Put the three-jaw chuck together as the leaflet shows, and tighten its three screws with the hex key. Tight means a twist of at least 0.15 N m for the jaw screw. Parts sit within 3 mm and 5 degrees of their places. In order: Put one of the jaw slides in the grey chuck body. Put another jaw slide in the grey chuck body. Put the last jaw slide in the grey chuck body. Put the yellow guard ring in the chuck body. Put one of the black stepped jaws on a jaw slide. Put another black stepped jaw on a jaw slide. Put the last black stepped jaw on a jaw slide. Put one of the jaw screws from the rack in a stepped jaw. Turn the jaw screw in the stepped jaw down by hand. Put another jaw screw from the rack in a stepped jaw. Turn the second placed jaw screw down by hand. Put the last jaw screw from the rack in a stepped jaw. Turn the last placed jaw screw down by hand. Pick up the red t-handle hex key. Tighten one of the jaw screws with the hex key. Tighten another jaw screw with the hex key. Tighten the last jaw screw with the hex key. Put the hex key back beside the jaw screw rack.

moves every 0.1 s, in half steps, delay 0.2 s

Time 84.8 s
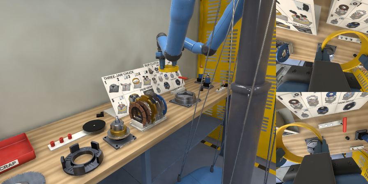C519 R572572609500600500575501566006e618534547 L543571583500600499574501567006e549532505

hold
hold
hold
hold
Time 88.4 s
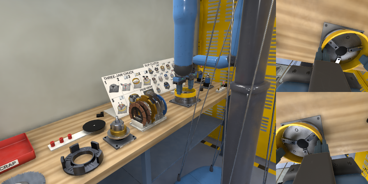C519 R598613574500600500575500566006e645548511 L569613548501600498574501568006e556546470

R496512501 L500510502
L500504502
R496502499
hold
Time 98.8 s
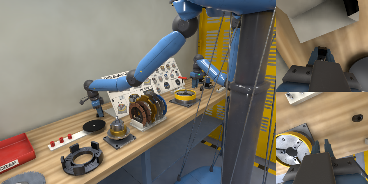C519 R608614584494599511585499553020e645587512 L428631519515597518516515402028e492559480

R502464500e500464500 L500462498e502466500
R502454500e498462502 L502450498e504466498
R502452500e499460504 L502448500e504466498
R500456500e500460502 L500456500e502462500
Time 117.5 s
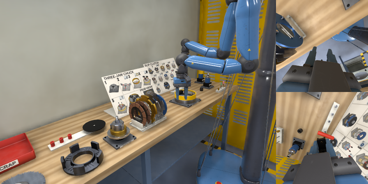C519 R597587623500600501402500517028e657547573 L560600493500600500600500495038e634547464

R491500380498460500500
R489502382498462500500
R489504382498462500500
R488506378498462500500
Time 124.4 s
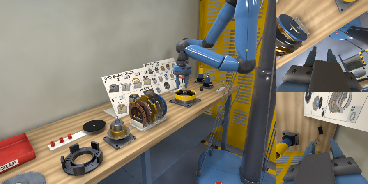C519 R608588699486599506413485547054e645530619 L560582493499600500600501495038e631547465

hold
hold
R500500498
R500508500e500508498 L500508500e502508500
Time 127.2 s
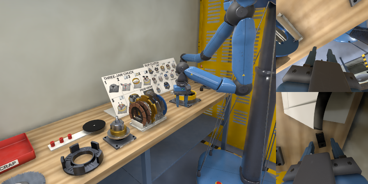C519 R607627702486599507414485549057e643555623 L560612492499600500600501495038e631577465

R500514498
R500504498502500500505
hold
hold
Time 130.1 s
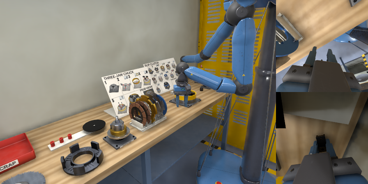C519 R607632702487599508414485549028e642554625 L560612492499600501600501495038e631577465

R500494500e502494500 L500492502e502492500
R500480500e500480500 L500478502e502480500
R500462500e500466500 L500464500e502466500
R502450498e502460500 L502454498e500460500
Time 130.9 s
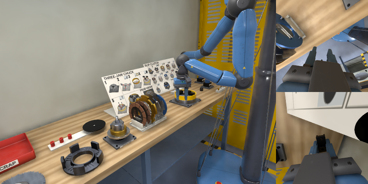C519 R607620702487599508414484549028e643546624 L560600493499600501600501495038e631568465

R500458500e500458500 L500458500e502458500
R500458500e500458502 L500460500e502458500
R500458500e500458502 L502460500e502460500
R500458500e500460500 L502460498e502460500
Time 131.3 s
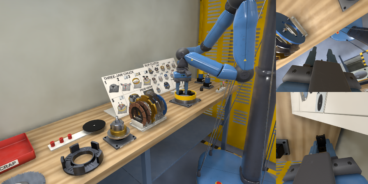C519 R607610702487599508414484549028e642534624 L560590493499600500600501495038e631556465

R500464498e500460502 L500464498e504460499
R500474498e499460504 L500476500e504462498
L500490500
hold
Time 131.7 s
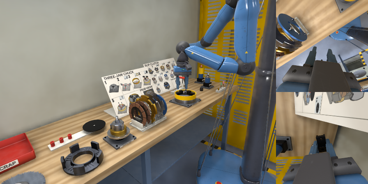C519 R607603702487599508414484549028e642527624 L560583493499600501600501495038e631549465

hold
hold
hold
R511482476500518500500
R523470447498538498500
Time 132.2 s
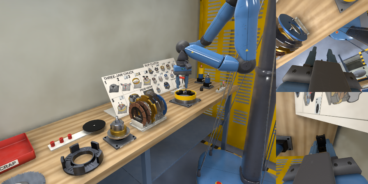C519 R606602702487599508414484549028e642524624 L560582493499600500600501495038e631547465

R538474418498552498500
R546484403498562498500
R542494392496570499500
R532500385494574497500
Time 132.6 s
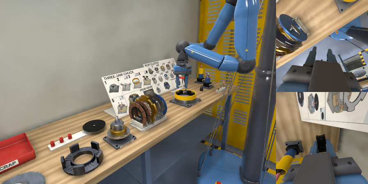C519 R611598692490599510429485569028e647535611 L560582493499600500600501495038e631547465

R513500383494576499500
R495498382496576499500
R479500382496576499500
R467502383494574501500
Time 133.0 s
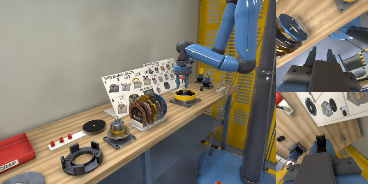C519 R618597667496599511476488596028e654545588 L560582492499600500600501495038e631547465

R461500382494574501500
R461496382494572501500
R464498380494572503500
R466500379495572505500
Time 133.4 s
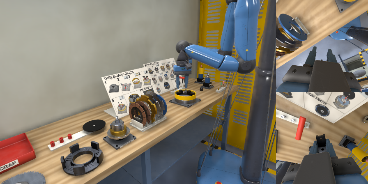C519 R611597641503600509531491595028e659547574 L560582493499600500600501495038e631547465

R467498383497572504500
R466498390496574502500
R462502390497574504500
R455506389497572504500
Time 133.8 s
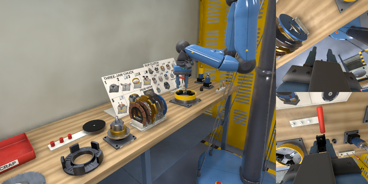C519 R604597615504600505576494564028e666548566 L560582493499600500600501495038e631547465

R453512389497574504500
R455522389497574506500
R463534400499566506500
R473542415499558504500
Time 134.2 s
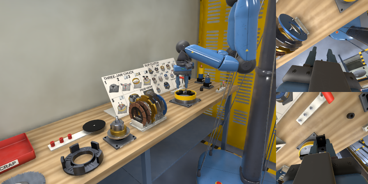C519 R595598591503600501599497514028e669548566 L560582493499600500600501495038e631547465

R482544442498540502500
R490540469498520502500
R496524486498508502500
R499508496
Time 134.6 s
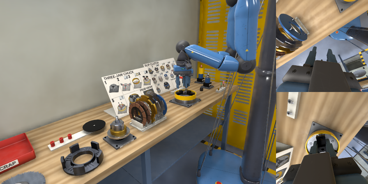C519 R588607573501600501596500472028e668548568 L560582492499600500600501495038e631547465

R500500498
hold
hold
hold
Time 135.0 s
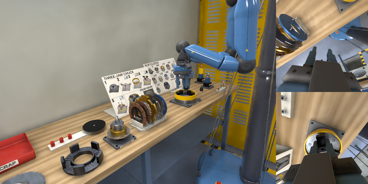C519 R588610571500600500595500469028e668548568 L560582493499600500600501495038e631547465

hold
R496506501500502500500
R492512501
R494514501
R496514502
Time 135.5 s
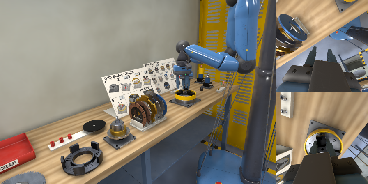C519 R587612571500600500595500468028e667548568 L560582493499600500600501495038e631547465

R498514500
R500512498
R500510498
hold
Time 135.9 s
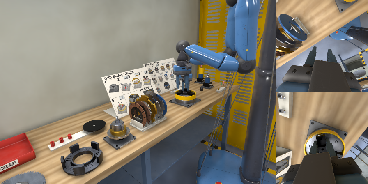C519 R587615571500600500595500468028e666548568 L560582493499600500600501495038e631547465

hold
R500498500
hold
hold
hold
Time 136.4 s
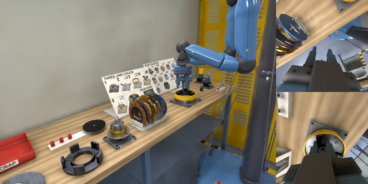C519 R586615571500600500595500468028e666548568 L560582493499600500600501495038e631547465

R498500500500500500514
R496502501500500500510
hold
hold
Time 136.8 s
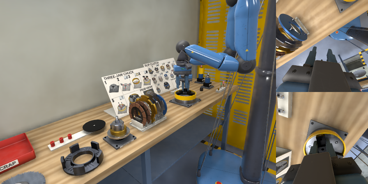C519 R586615571500600500595500468028e666548568 L560582493499600500600501495038e631547465

hold
hold
hold
hold
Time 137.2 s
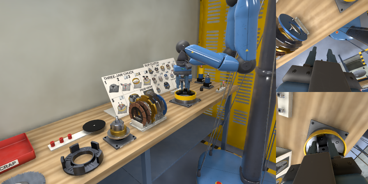C519 R586616571500600500595500468038e665548568 L560582493500600500600501495038e631547465

hold
R500480500
R498462502500496500500
R494460513500472500500
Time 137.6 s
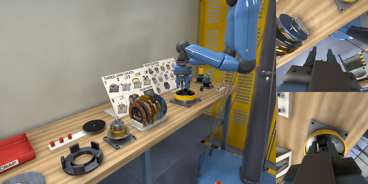C519 R586616571500600500595500468038e665548568 L560582493499600500600501495038e631547465

R489466528500444498500
R479478543500420500500
R472492552500404500500
R473500556502398500500
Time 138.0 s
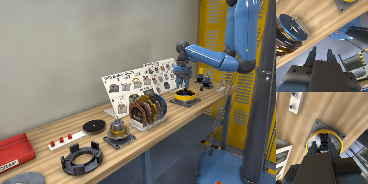C519 R585608574500600500599500490038e664548568 L560582492499600500600501495038e631547465

R473500558502396500500
R475502558500396500500
R475502558500396500500
R475502558502394500500
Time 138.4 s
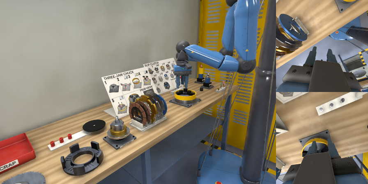C519 R579607587500600500579500561038e657547569 L560582493499600500600501495038e631547465

R477502555502394500500
R475506554500396500500
R474512550500398500500
R479522539502408500500
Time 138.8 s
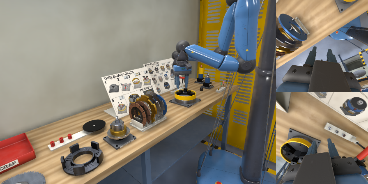C519 R573608599500600500511500599038e649546573 L560582493499600500600501495038e631547465

R485532528502422500500
R494534515500448502500
R499532506500472502500
R500520502500488500500
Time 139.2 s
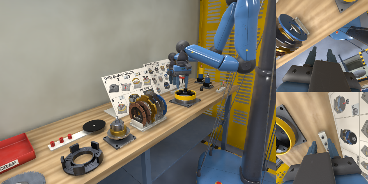C519 R568613608501600500444501583038e641544577 L560582493499600500600501495038e631547465

hold
hold
R502500500
hold
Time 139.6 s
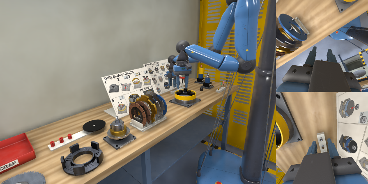C519 R568617609500600500434501575038e640544578 L560582493499600500600501495038e631547465

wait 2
R501512496500500500490
R505526493
R505530495
R502528500
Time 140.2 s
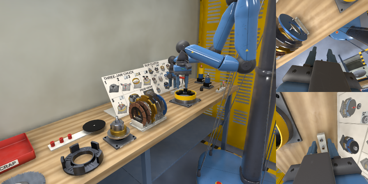C519 R569619609500600500434501575038e640544578 L560582493499600500600501495038e631547465

R500524500
R500518500
hold
hold
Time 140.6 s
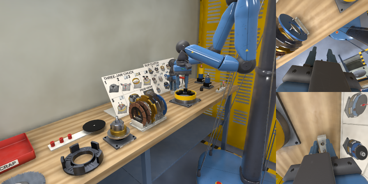C519 R569625608500600500434501575028e639544578 L560582493499600500600501495038e631547465

R500500500
hold
hold
hold
R500498500502500502472
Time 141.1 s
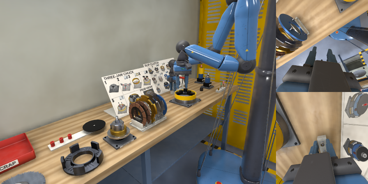C519 R569626609500600500434500575028e639543579 L560582493499600500600501495038e631547465

hold
R500500500500498500500
hold
hold
hold
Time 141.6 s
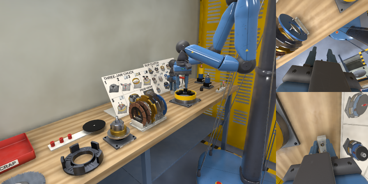C519 R569626609500600500433500575026e639544578 L560582493499600500600501495038e631547465

hold
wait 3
R500482500
R500464498500498500500
R504454487500480500500
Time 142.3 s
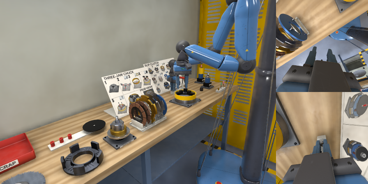C519 R569626609500600500433500574012e639544578 L560582493499600500600501495038e631547465

R511450474500458498500
R519452459500430498500
R525456446500408500500
R527462440500398500500
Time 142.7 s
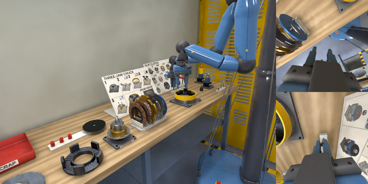C519 R570616606500600500422500563012e643545576 L560582493499600500600501495038e631547465

R526466438500396498500
R528470436500396498500
R532472433498396498500
R531474431498398498500
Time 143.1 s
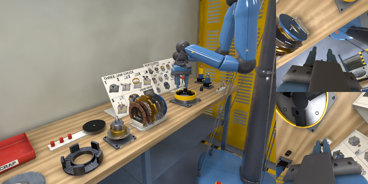C519 R575607593500600501400500493012e652547571 L560582492499600500600501495038e631547465

R531478431500400500500
R530482438500408500500
R525488446498422498500
R517504463498446498500
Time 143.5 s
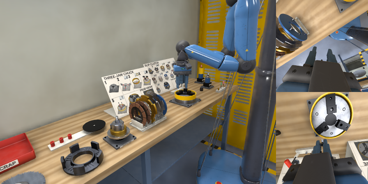C519 R582602578500600501435501424012e662548568 L560582493499600500600501495038e631547465

R510518481500470500500
R503514494500486500500
hold
hold
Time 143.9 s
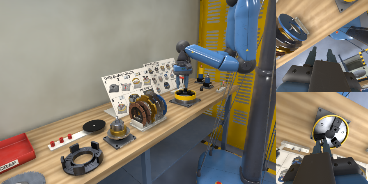C519 R587602569500600501474501404012e666548568 L560582493499600500600501495038e631547465

hold
hold
R500502500
R498504500
R498506498
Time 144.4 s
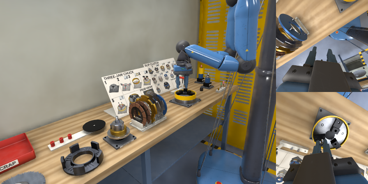C519 R586603570500600501474501403012e666548568 L560582493499600500600501495038e631547465

R498508498
R500500500
hold
hold
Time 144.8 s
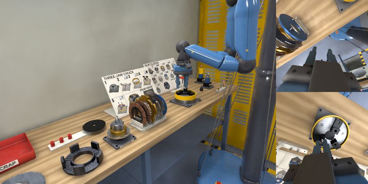C519 R586604569500600501474501403012e666548568 L560582493499600500600501495038e631547465

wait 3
R500496498
R498492498
R498490498
R500492498
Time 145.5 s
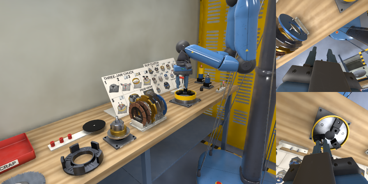C519 R586603569500600501474501403012e666548568 L560582493499600500600501495038e631547465

hold
hold
hold
hold
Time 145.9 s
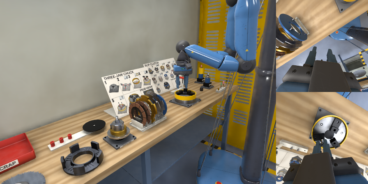C519 R586602569500600501474501403012e666548568 L560582493499600500600501495038e631547465

hold
R500500502
R502504502
R504508499
R502508500
R500508500
R500508500
R500510500
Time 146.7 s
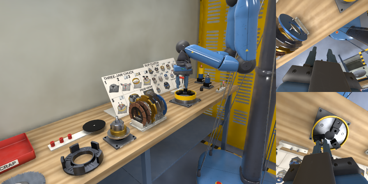C519 R586603569500600501474501403012e666548568 L560582493499600500600501495038e631547465

R500510500
R500508500
R500508498
R500510498
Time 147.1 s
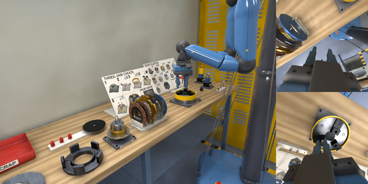C519 R586605569500600501474501403012e666548568 L560582493499600500600501495038e631547465

R500512500
R500510502
R500508500
R500506500
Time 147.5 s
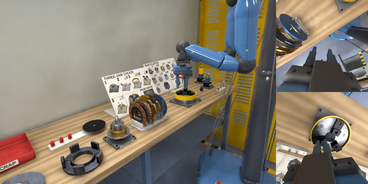C519 R586608569500600501474501403012e666548568 L560582493499600500600501495038e631547465

hold
hold
hold
R500502500498550500500
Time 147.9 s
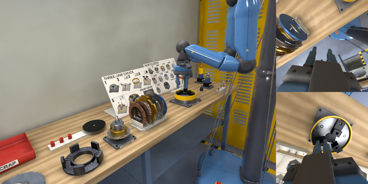C519 R586609569500600501474501403012e666548568 L560582492499600501600501495038e631547465

R500502498498600500500
R500502498500614500500
R500502498500616500500
R500502498500618500500
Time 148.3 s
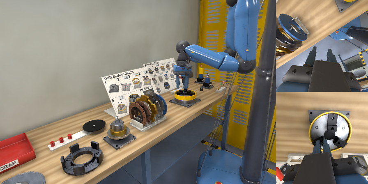C519 R586609569500600500432500426012e666548568 L560582492499600500600501495038e631547465

R500502498500616500500
R500500500500616500500
R500500500500618500500
R500500500500616500500
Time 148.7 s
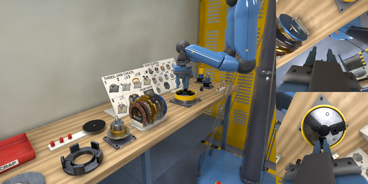C519 R586609569500600500400500506012e666548568 L560582493499600500600501495038e631547465

R500500500500616500500
R500500500498616500500
R500500500498616500500
R500500500500616500500
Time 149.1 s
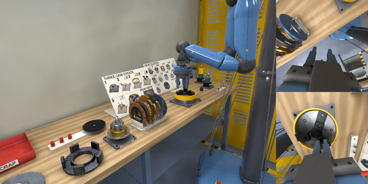C519 R586609569500600500442499582012e666548568 L560582493499600500600501495038e631547465

R500500500500616500500
R500500500498616500500
R500500502498616500500
R502500502500616500500
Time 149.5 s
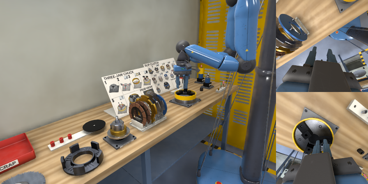C519 R586609569500600500527500596012e666548568 L560582493499600500600501495038e631547465

R502500500500616500500
R502500500500616500500
R502502502500616500500
R502502502500616500500
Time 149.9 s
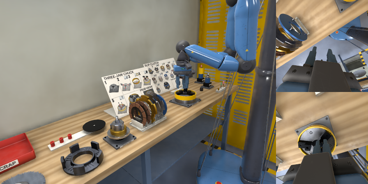C519 R586609570500600500592500539012e666548568 L560582493499600500600501495038e631547465

R502502500500616500500
R502502500500616500500
R502502500500616500500
R502502500500616500500
